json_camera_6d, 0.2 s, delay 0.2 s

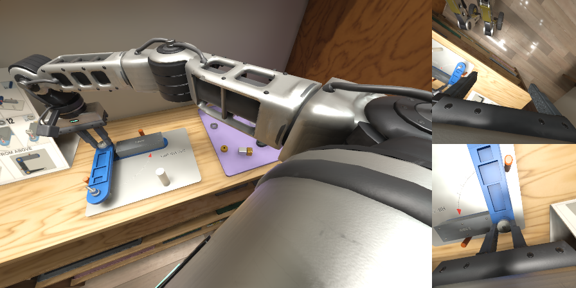R -355 -5 463, 0 64 77, -94 25 -21, 26. L -404 122 3, 0 64 77, -74 51 -43, 110. Base. Head -42 50. Camera 434, 0 -64 -77
{"right": {"position": [-0.355, -0.005, 0.463], "rotation": [0.329, 0.724, -0.607, -0.944, 0.253, -0.211], "gripper": 0.026}, "left": {"position": [-0.404, 0.122, 0.003], "rotation": [0.671, 0.568, -0.476, -0.742, 0.514, -0.431], "gripper": 0.110}, "base": [0.000, 0.000, 0.000], "head": [-0.734, 0.873]}

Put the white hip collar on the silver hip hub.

{"right": {"position": [-0.355, -0.002, 0.467], "rotation": [0.329, 0.724, -0.606, -0.944, 0.253, -0.211], "gripper": 0.016}, "left": {"position": [-0.404, 0.122, 0.003], "rotation": [0.671, 0.568, -0.476, -0.742, 0.514, -0.431], "gripper": 0.110}, "base": [0.000, 0.000, 0.000], "head": [-0.733, 0.872]}
